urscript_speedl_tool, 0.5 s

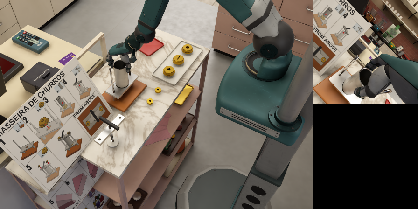R -152 963 956, 0 100 -1, -90 0 43, 54, tips 15 11 124, 21 80 125, 4 80 125. Base. Camera 1135, 0 78 62, 100 0 0

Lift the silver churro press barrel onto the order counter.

speedl(in_tool([-0.001, 0.001, -0.014, 0.00, 0.00, 0.00]), a=5)
rq_move(161)
set_thumb([0.003, 0.056, -0.008])
set_index([-0.002, -0.033, -0.006])
set_middle([0.000, -0.018, -0.004])
set_base([0.000, 0.000, 0.000])
